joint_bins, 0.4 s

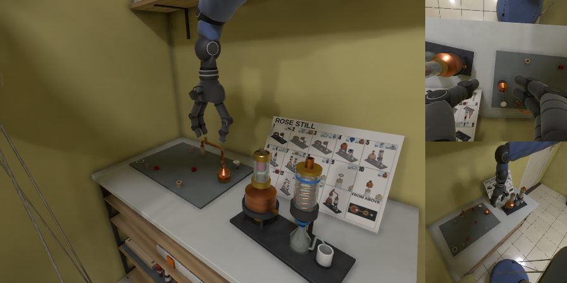R joints 86 51 -107 117 -72 -11 66, 623 -272 274, 0 2 -100, 1 100 2, 71, tips 0 -47 177, 15 46 178, -15 46 178. Torso joints 946. Base. Camera 102 -747 535, 68 62 -38, 65 -75 -5

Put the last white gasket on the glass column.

122 96 128 122 125 121 143 138 128 124 128 128 131 128 128 131 128 127 128 128 128
